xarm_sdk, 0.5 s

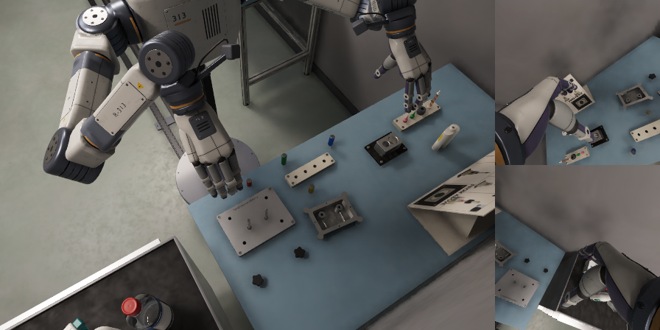R 549 -154 548, 0 0 -100, 100 0 0, 96, tips 15 -12 123, 21 106 124, 4 106 125, -13 107 122, -28 104 102. L 547 311 458, 0 0 -100, -100 0 0, 96, tips 15 12 123, 21 -106 124, 4 -106 125, -13 -107 122, -28 -104 102. Base. Camera 871 -261 1156, -42 21 -88, 51 86 -4
right.set_servo_cartesian([548.7, -154.5, 548.5, -179.7, 0.0, 90.0])
right.set_gripper_position(850)
right.move_thumb(14.9, -12.0, 123.1)
right.move_index(21.1, 105.6, 124.2)
right.move_middle(3.9, 106.2, 125.3)
right.move_ring(-12.6, 106.7, 121.6)
right.move_little(-28.1, 104.4, 102.2)
left.set_servo_cartesian([546.5, 310.9, 457.8, 179.7, 0.0, -90.0])
left.set_gripper_position(850)
left.move_thumb(15.0, 12.0, 123.1)
left.move_index(21.1, -105.7, 124.2)
left.move_middle(4.0, -106.2, 125.3)
left.move_ring(-12.6, -106.9, 121.5)
left.move_little(-28.2, -104.4, 102.2)
base.move(0.0, 0.0, 0.0)

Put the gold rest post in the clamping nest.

right.set_servo_cartesian([544.0, -154.4, 550.7, -180.0, 0.0, 90.0])
left.set_servo_cartesian([542.1, 311.1, 459.9, 180.0, 0.0, -90.0])
base.move(-1.1, 0.0, -9.1)
